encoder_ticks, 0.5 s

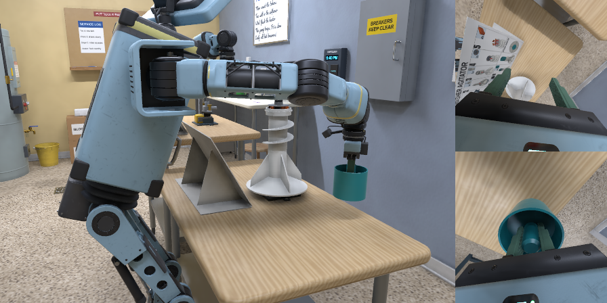R joints 111 28 -112 62 -79 70 74, 619 -248 145, 0 0 -100, 67 75 0, 27. L joints 132 67 -89 112 105 -105 -25, 421 353 400, 0 0 -100, 95 31 0, 80. Torso joints 449. Base. Camera -125 -1123 494, 34 91 -24, 94 -35 -1
3313,2362,774,2755,1144,2845,2895,27,3547,2811,1037,3318,3241,849,1761,80,449,0,0,2048

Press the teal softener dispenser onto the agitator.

3417,2380,785,2800,1187,2938,2909,0,3544,2811,1035,3318,3240,851,1760,80,450,0,0,2048
